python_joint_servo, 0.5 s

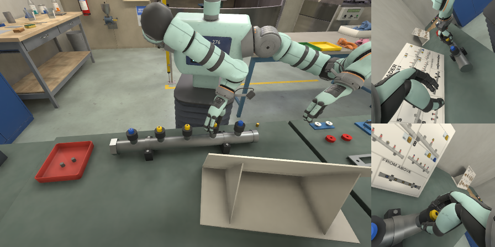R joints 120 11 -101 102 -131 107 -64, 384 67 110, 0 0 -100, 83 -57 0, 29, tips 14 18 104, 21 60 105, 5 60 105. L joints 1 71 28 121 130 -100 7, 367 374 189, 0 0 -100, -64 77 0, 24, tips 12 -21 104, 20 -58 105, 6 -58 105. Torso joints 236. Base. Camera 860 45 528, -75 -13 -65, -18 98 0
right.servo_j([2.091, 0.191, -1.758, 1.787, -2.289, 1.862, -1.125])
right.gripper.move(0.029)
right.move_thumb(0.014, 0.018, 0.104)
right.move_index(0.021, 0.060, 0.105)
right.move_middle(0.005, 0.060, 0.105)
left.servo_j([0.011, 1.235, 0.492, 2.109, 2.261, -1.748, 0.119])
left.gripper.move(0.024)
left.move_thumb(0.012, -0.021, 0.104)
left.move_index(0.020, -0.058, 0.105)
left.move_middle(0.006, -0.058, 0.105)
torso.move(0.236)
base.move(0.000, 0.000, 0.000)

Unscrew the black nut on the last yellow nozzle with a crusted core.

right.servo_j([2.043, 0.498, -1.834, 2.114, -2.587, 1.188, -1.589])
right.gripper.move(0.014)
right.move_thumb(0.015, 0.050, 0.092)
right.move_index(0.018, 0.046, 0.101)
right.move_middle(0.005, 0.045, 0.099)
left.servo_j([0.010, 1.235, 0.493, 2.108, 2.262, -1.749, 0.118])
left.gripper.move(0.025)
left.move_middle(0.006, -0.058, 0.106)
